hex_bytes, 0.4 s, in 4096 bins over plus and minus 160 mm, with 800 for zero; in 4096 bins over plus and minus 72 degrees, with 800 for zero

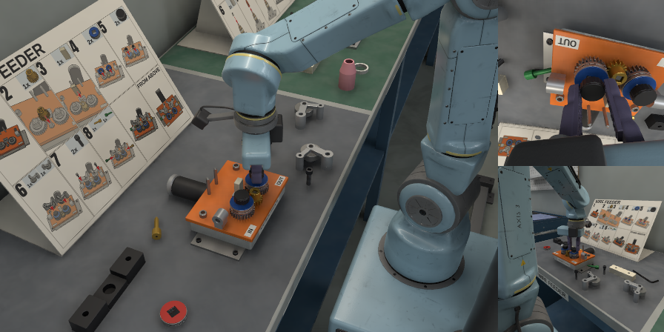R -3 613 701, 0 100 0, 0 0 -100, 24. Camera 698, -2 66 75, 100 3 0

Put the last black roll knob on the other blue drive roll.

8227FF801800800934C76
